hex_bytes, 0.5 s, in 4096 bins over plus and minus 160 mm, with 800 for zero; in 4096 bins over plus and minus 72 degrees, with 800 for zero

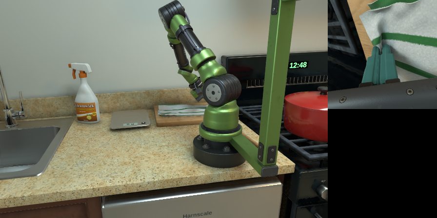R 224 349 1103, 62 79 6, -78 62 -8, 3. Camera 394, -1 31 95, 100 4 0

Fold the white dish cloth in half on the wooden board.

802801804800800800AD1
